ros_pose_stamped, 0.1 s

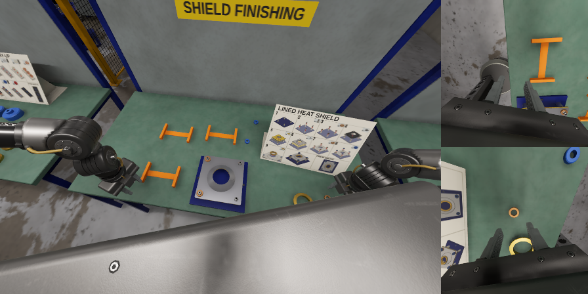R 217 -536 86, 0 1 -100, -100 0 0, 50. L 361 279 192, 0 0 -100, 82 -57 0, 42. Base. Head -10 58. Camera 117 -13 773, 52 -9 -85, -17 -98 0
right_pose: {position: {x: 0.2170, y: -0.5358, z: 0.0857}, orientation: {x: -0.707, y: 0.707, z: 0.001, w: 0.002}}
right_gripper: {position: 0.0499}
left_pose: {position: {x: 0.3612, y: 0.2790, z: 0.1920}, orientation: {x: -0.886, y: -0.463, z: 0.000, w: 0.002}}
left_gripper: {position: 0.0416}
base: {forward: 0.0000, left: 0.0000, turn_left: 0.000}
head: {pan: -0.174, tilt: 1.012}

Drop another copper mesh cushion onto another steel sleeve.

right_pose: {position: {x: 0.2142, y: -0.5509, z: 0.0835}, orientation: {x: -0.707, y: 0.707, z: 0.000, w: 0.001}}
left_pose: {position: {x: 0.3617, y: 0.2795, z: 0.1917}, orientation: {x: -0.886, y: -0.463, z: 0.000, w: 0.002}}
